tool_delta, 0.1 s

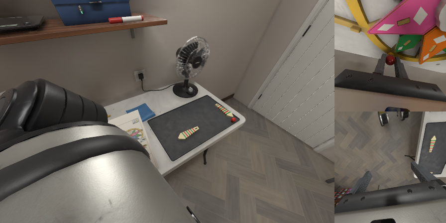R 338 133 57, 0 100 0, -66 0 75, 110. L -555 556 491, -23 90 36, -84 0 -54, 25. Base. Head 49 46. Camera 1334, 0 72 70, 100 0 0

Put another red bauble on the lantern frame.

R500501500500500500500 L500500503500500500475 B500500500 E500500
